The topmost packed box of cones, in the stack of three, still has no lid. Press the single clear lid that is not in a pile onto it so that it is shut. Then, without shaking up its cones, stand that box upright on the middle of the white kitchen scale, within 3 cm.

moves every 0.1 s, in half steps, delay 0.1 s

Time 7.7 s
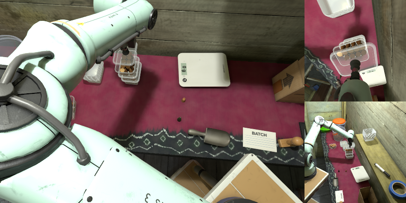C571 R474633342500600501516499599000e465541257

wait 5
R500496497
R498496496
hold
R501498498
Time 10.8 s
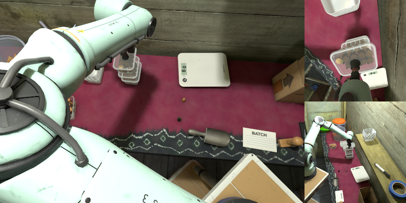C571 R473637339500600500513500599000e464541256

R510496501
R523496501
R543496502
R560496504
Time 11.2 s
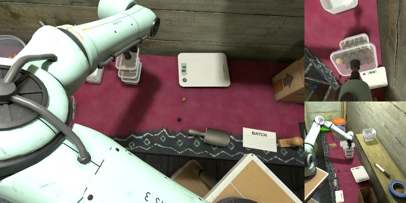C571 R479637340499600500513500599000e466540258

R579494506
R593494508e524492531
R600498509
R601502507
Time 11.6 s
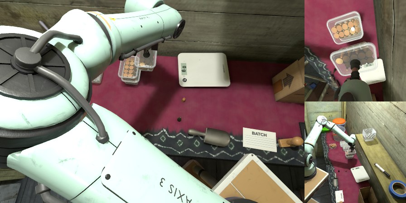C571 R495636342499600500513500599000e470538262

R603504509
R600508509e535506545
R600512509e535512545
R600516509e540514549
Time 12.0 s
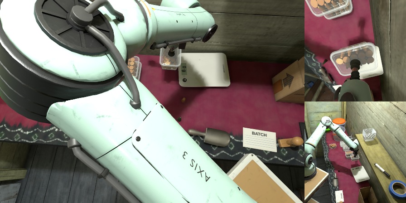C571 R518639344499600500513500599000e478537272

R599520507
R599524507
R599524507
R596524508
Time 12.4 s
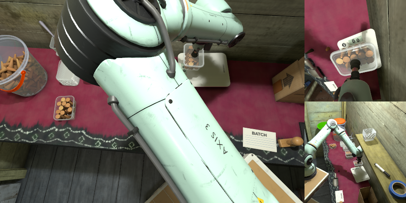C571 R543645346499600500513500599000e491542287

R584530506e543532545
R567538504
R544546503501500498500
R526552501
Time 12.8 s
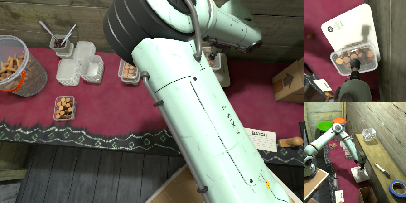C571 R557652348500600500513501599000e498547294

R510542498
R503526497
R500514497
R500508500
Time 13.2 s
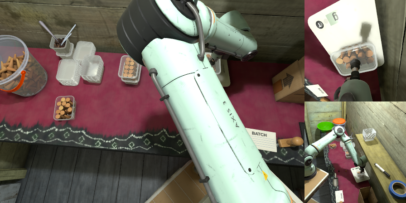C571 R559661348500600500513500599000e501554297

hold
hold
R500500497500500500530
hold
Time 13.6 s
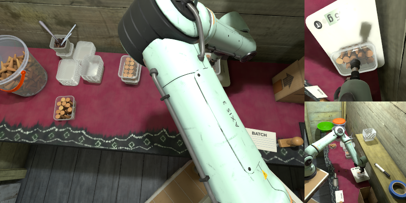C571 R559662348500600500513500599000e502555298

hold
hold
hold
R500498497
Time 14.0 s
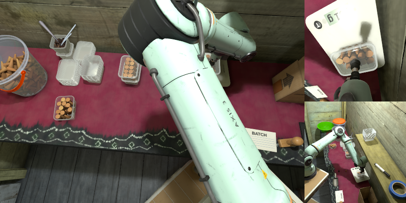C571 R559662348500600500513500599040e502555298

hold
hold
R500496497
R500486497
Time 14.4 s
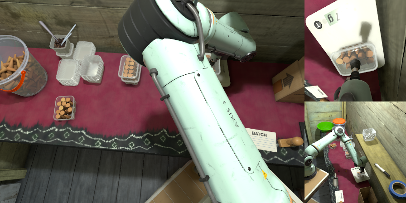C571 R559662348500600500513500599040e502555298

R500472497
R501462498510508498500e485476484
R500460497521516497500e475470476
R500458494525518495500e472466471
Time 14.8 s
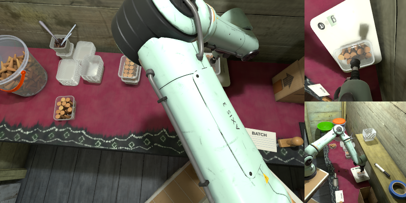C571 R559655348501600508519492598040e499549295

R499458492526518494500
R501458490526518494500
R500460487526518494500
R499462483526518494500
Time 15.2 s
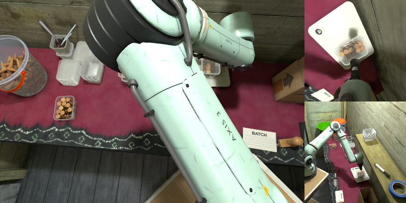C571 R559646346508596527532472591040e492543288

R498462480526520494500
R498462480526520494500e437526457
R498464480525518492500e428550455
R500466482522516492500e434558457
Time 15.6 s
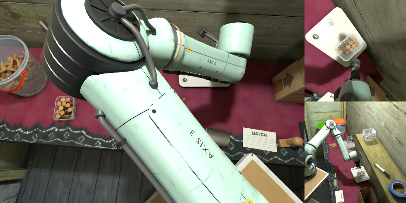C571 R559638342518588543542454578040e478547278

R502472486519512496500e449556464
R501484493511508499500e470536480
R500494497e490514494
Re498504499
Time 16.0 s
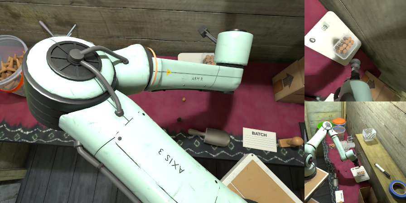C571 R559634341522584550546446570040e472555274

hold
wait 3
R503500500
hold
hold
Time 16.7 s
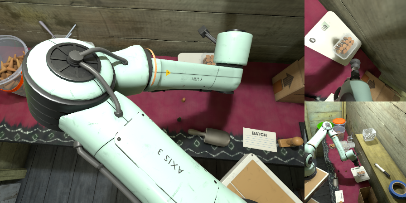C571 R559635341522584549546446570040e472555274

hold
hold
hold
hold
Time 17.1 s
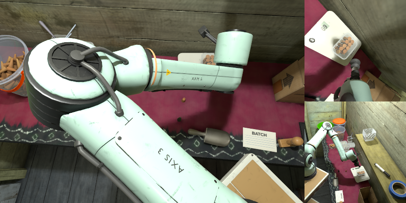C571 R559635341522584549546446570040e472555274

hold
hold
hold
hold
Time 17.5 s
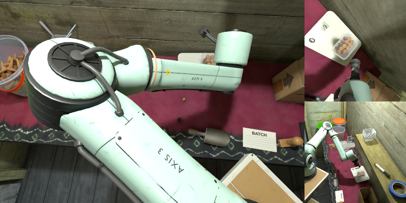C571 R559635341522584549546446570040e472555274

done
